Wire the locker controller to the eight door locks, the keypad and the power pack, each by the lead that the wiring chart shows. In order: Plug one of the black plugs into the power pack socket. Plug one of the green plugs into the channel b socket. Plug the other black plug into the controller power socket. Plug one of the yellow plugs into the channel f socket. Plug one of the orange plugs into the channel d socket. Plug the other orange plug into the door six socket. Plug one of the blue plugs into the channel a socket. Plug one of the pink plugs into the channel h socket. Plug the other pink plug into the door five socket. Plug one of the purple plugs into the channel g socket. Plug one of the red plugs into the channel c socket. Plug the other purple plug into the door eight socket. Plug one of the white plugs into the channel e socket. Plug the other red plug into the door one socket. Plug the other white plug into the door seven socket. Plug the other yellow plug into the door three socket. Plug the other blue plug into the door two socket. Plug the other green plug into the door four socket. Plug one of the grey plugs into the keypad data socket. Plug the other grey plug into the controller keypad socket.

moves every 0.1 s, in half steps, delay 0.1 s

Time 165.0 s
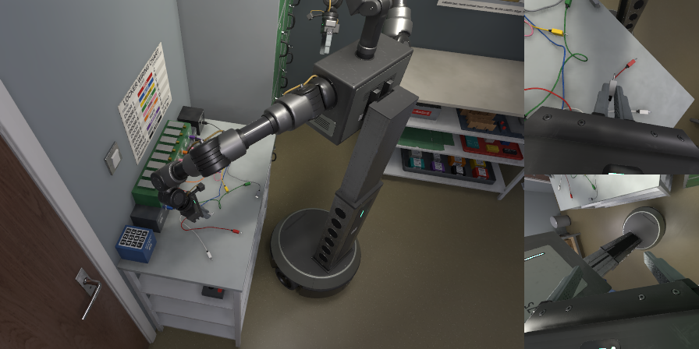C551 R579721602491583445504555583110e648639653 L460810451548584524546499411011e472705433

Re500498500 L483464556502406501500e566448429
L486466558502406501500
L485468562503406502500
L486470565501404503500
L485476569501404503500e554498461
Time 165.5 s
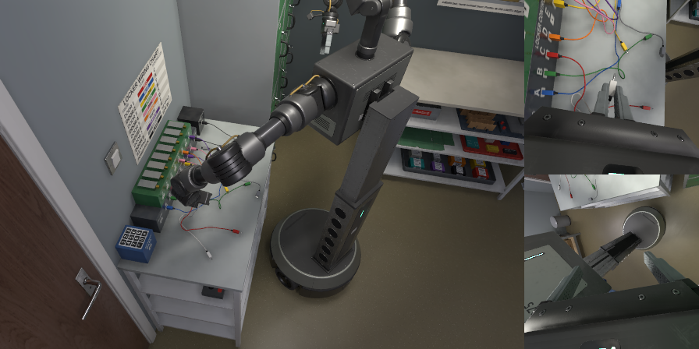C551 R579721601491583445504555583110e648639653 L456801466512584553598499479011e489694416

L485482569502404501500e534512477
L485488577502404501500e506520494
L483494580501408503500
L480502578499414502500
L478512574500420500500
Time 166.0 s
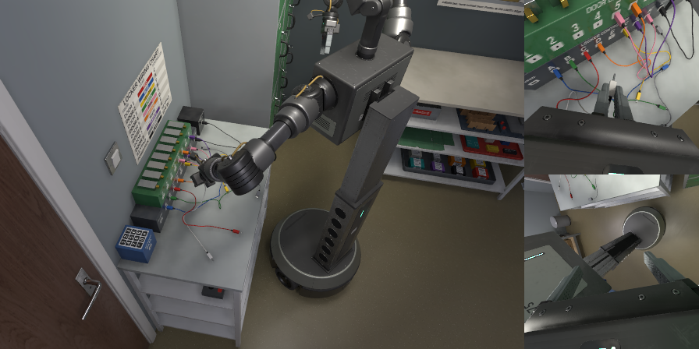C551 R579720601491583445504555583110e648639653 L451797486466584542578500562011e493697412

L470532574500428500500
L460558572499436502500
L452580566499450502500
L449592560500466500500
L455584550500480500500
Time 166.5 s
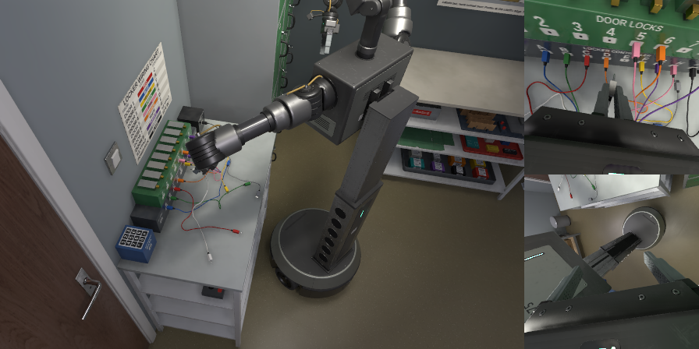C551 R579721602491583445504555583110e648639653 L442809505447584515527500596011e465707444

L465562539
L475542527500498500500
L485526519
L494512513
hold
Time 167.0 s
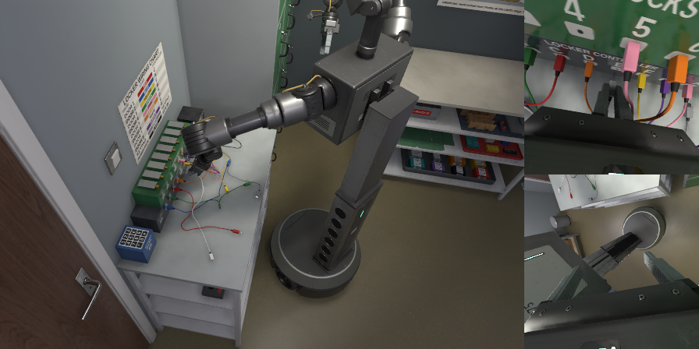C551 R579721601491583445504555583110e648639653 L433824515446584510518500598011e459717464

hold
hold
hold
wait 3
L500504500
L498506499
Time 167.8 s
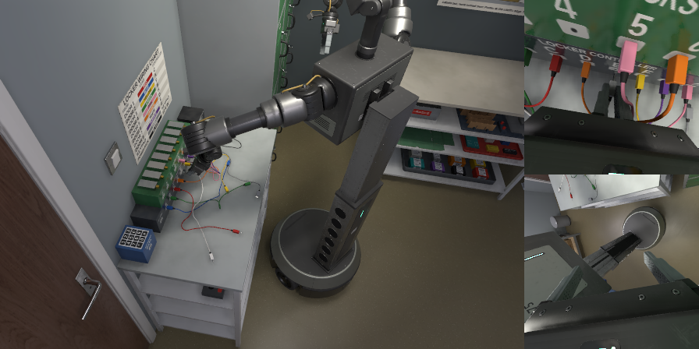C551 R579721602491583445504555583110e648639653 L433825516446584510518500598011e459718464

L494504501
L489500502
L486500503
L483500503
L479500503
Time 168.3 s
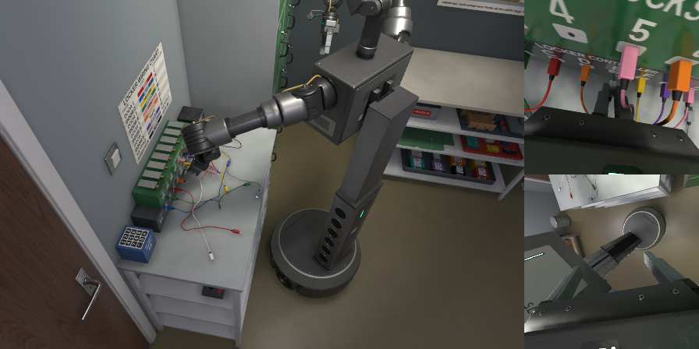C551 R579721602491583445504555583110e648639653 L431826516446584510518500598011e459718465

L472500503
L466502504
L473506504
L476506503
hold
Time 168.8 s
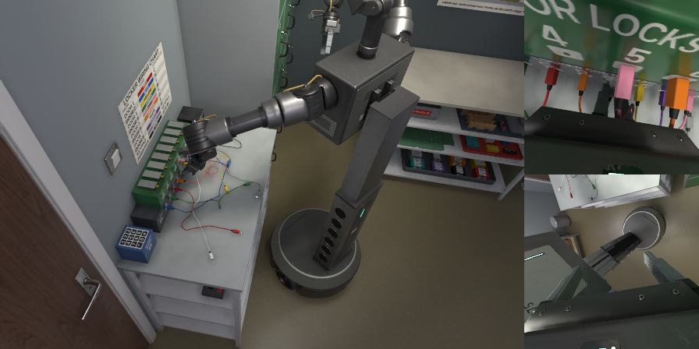C551 R580720601491583445504555583110e648639653 L427826516446584510518500598011e458718466

L488506500
L496506499
L498506499
L501504498
hold
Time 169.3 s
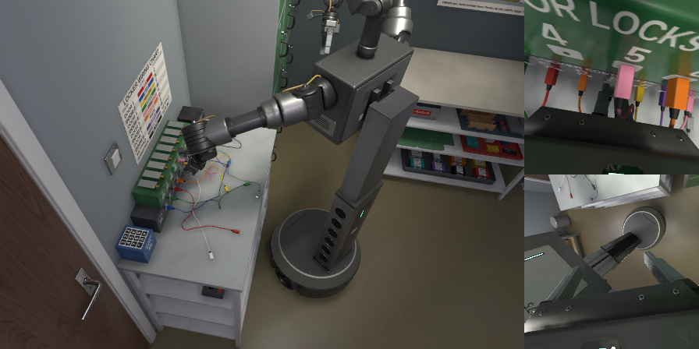C551 R579721602491583445504555583110e648639653 L427826516446583510518500598011e458718466

hold
hold
hold
L500504500499500497515
hold
hold
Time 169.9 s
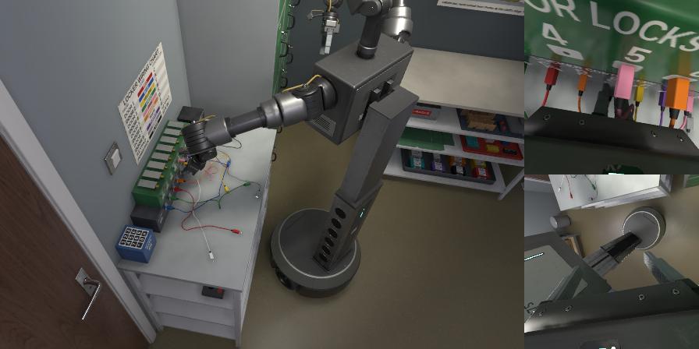C551 R579721602491583445504555583110e648639653 L427826516446584510518500598011e458718466

hold
L500502500
hold
L507492500
L518478498
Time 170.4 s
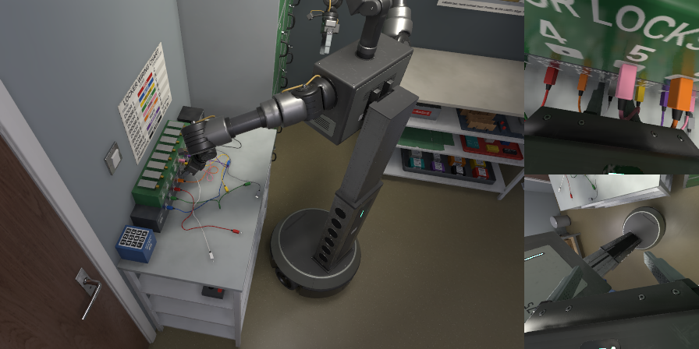C551 R579721602491583445504555583110e648639653 L427826516446584510518500598026e458718466

L530456494500502500500
L545432486500504500500
L556414480500512500500
L564408472500526500500
L565420464499542497500
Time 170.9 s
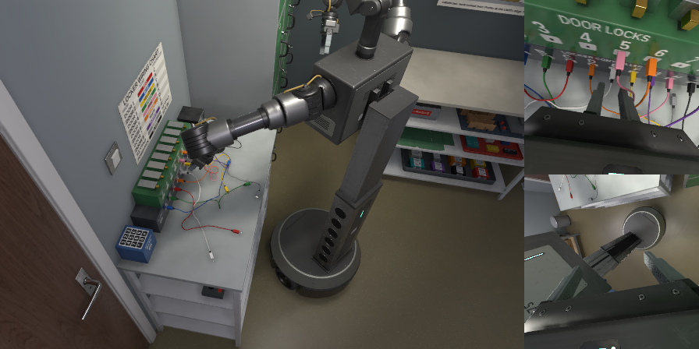C551 R579721602491583445504555583110e648639653 L439810513447584514525500597026e461711455

L561438451498558496500
L554458444498572496500
L544478440499584497500e599464386
L539494437499592497500
L536506438498596499500
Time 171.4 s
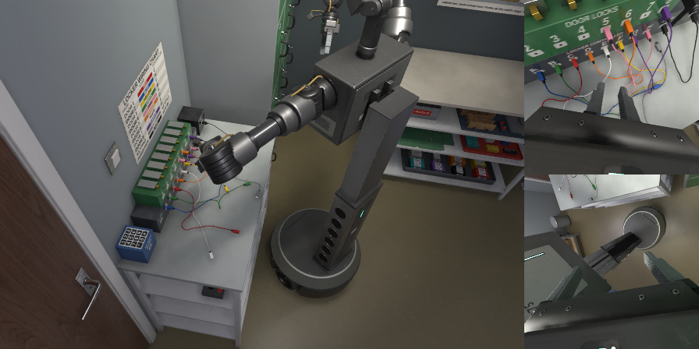C551 R579721601491583445504555583110e648639653 L453797499467586539577500563026e480700423

L535516437497594498500
L534524434497594498500
L535530432497594498500
L534538434496594499500
L537544436497592501500
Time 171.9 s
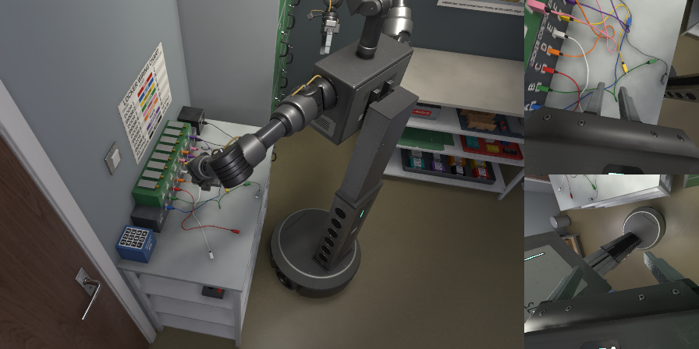C551 R579721602491583445504555583110e648639653 L463803481510588547598500480026e488696416

L545550436496592502500
L549554437496594502500
L553558434496594502500
L554556433495594504500
L555548431497592505500
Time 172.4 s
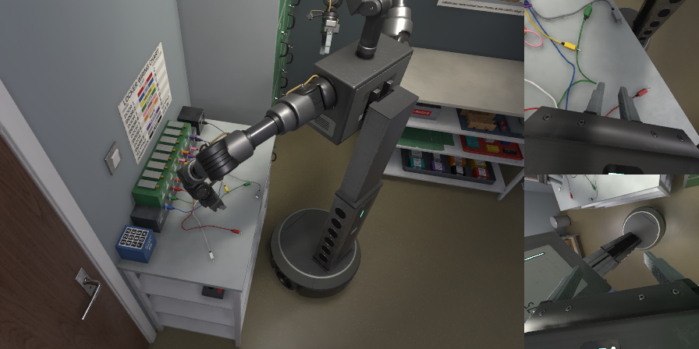C551 R579721602491583445504555583110e648639653 L476817463540589522548500412026e477701426

L551536433498586503500
L546526442498576503500
L535520454499560504500
L521518468501538503500
L512514482500520500500
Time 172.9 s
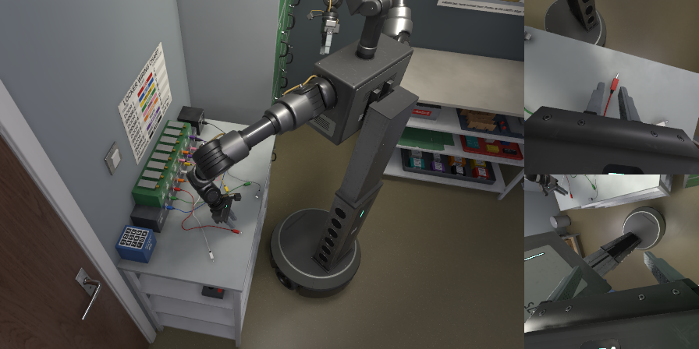C551 R579721602491583445504555583110e648639653 L487825448542591492481500402026e474706431

L506508492
L501504498499502502500
L500500500
L500498500500500500500
hold
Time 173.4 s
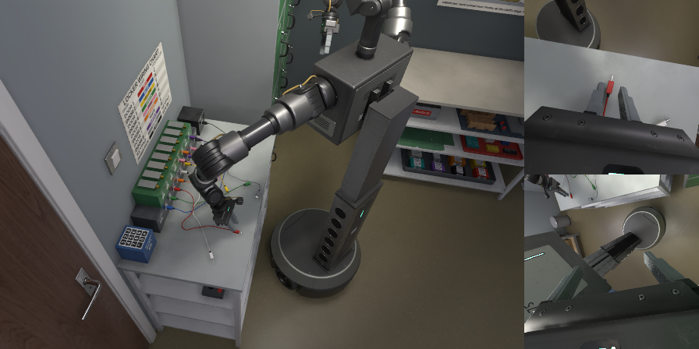C551 R579721602491583445504555583110e648639653 L488827446541591489475500403026e473707432

hold
hold
L502518501500502500500
L503534499500504500500
L503540499
L500538500
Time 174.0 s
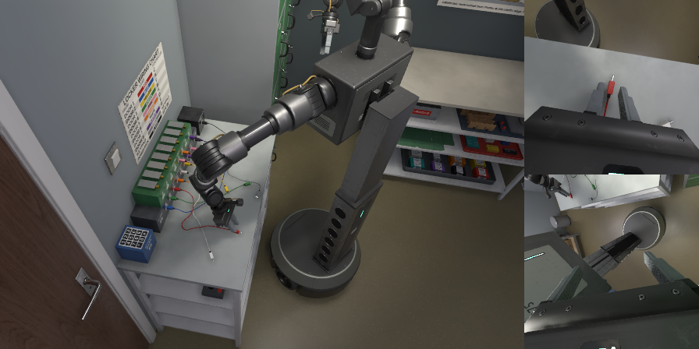C551 R579721602491583445504555583110e648639653 L489831446541590489474500403026e472710434

L500528500
L500516500500500500474
L500506500
hold
hold
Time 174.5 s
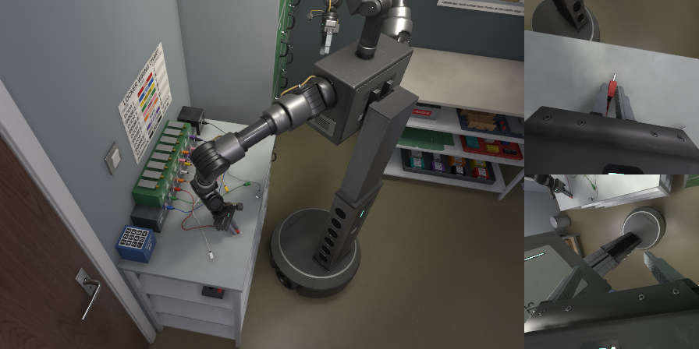C551 R579721602491583445504555583110e648639653 L488837446541590489474500404012e470715438

L500496500
L497480501500498500500
L493460503500492500500
L481448507500470500500
L465444513500448500500
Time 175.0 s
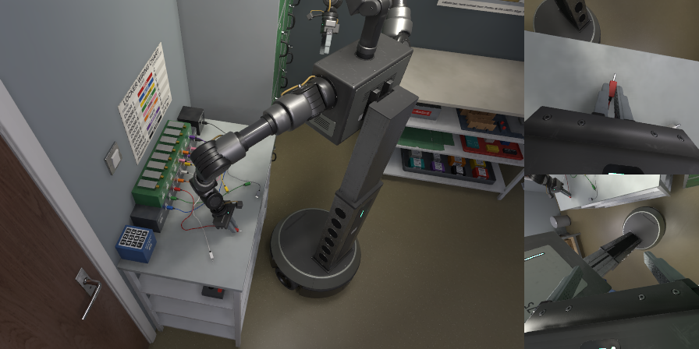C551 R579721602491583445504555583110e648639653 L488833447541590490476500403011e472711435

L451452513500428500500
L441462516500412500500
L440472518500408500500
L443476517502408501500
L443476517502406501500
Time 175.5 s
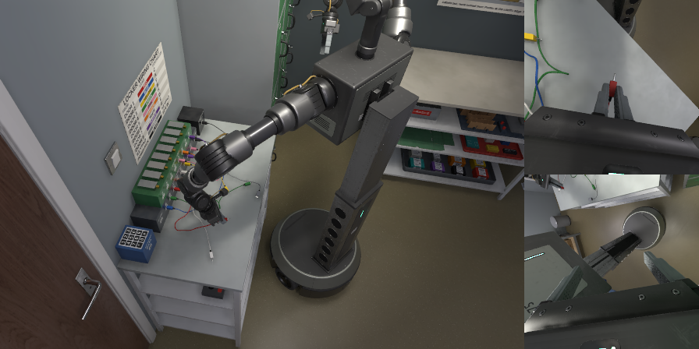C551 R579721602491583445504555583110e648639653 L475821451538591518543499410011e477702427

L444474516502406501500e529478471
L444474516500406500500e533480469
L446476517500408500500e531482470
L446478517500408500500e531482470
L445478519501406503500e531488475
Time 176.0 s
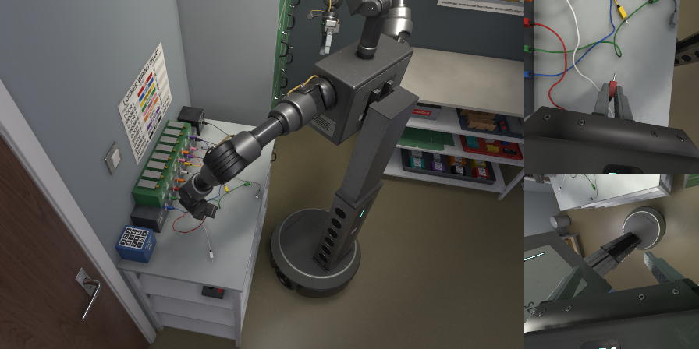C551 R579721601491583445504555583110e648639653 L459814455511591541597499476011e485695419

L445480519499406502500e526494479
L444480520500406500500
L441478521500406500500
L440476518500406500500
L437476519500410500500
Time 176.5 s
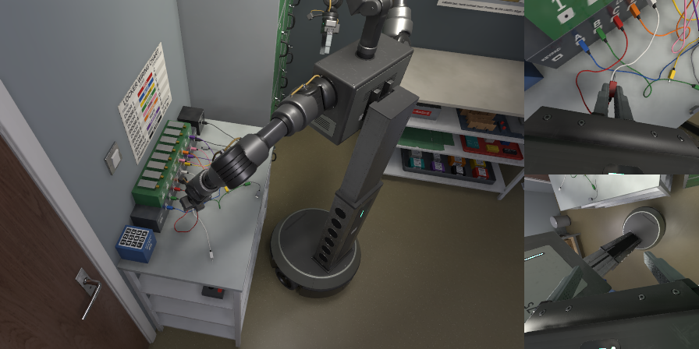C551 R579720601491583445504555583110e648639653 L444809460475591534580500560011e490694415

L437480519500414500500
L437490519499430502500
L443500517499450502500
L458506513500472500500
L473506508500488500500
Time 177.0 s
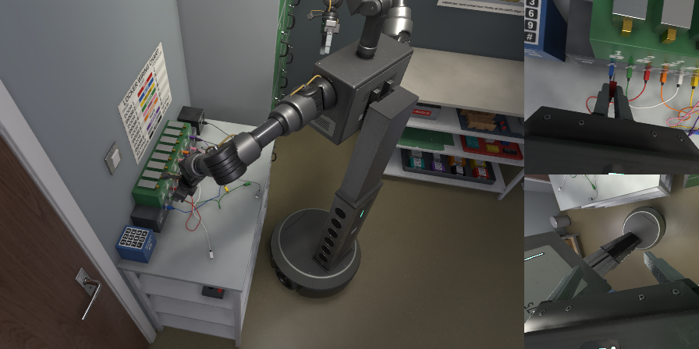C551 R579721602491583445504555583110e648639653 L427805465459590510523500597011e482698421

L489504502
hold
hold
hold
hold
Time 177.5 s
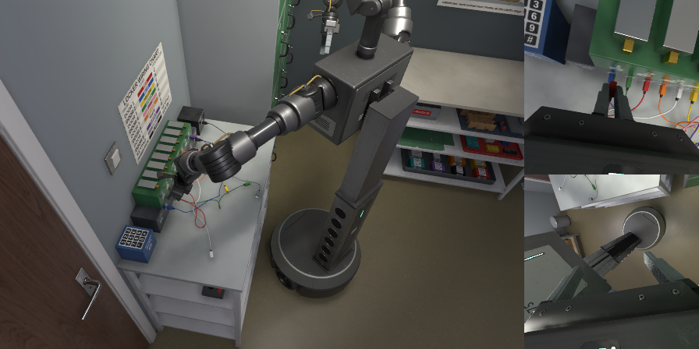C551 R579720601491583445504555583110e648639653 L424806466458590507518500598011e480699424

hold
hold
hold
L494500501
L489502502
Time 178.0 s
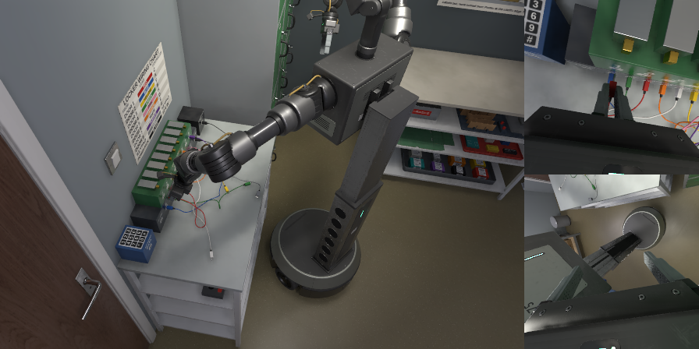C551 R579721602491583445504555583110e648639653 L424806466458591507518500598011e480699424

L485502505
L482500505
L479498503
L473498504
L475500505
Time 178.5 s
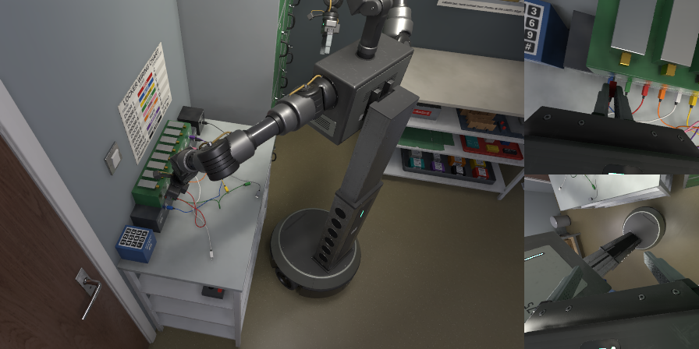C551 R580721602491583445504555583110e648639653 L420806467459591508518500598011e478700426

L476500503
L479500503
L484500502
L492500502
L498500499
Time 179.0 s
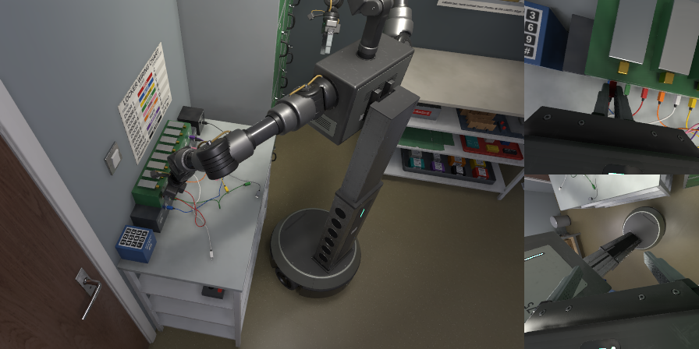C551 R580720602491583445504555583110e648639653 L418806467459591507518500598011e477701427

L503500499
L503500499
L504500501
hold
hold
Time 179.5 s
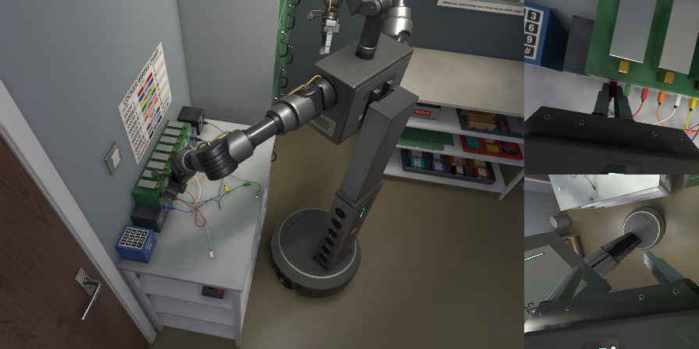C551 R579721602491583445504555583110e648639653 L418806467458590507518500598011e477700427

L504500501501500498515
hold
hold
hold
L503496499498502499500
L508484498498506499500
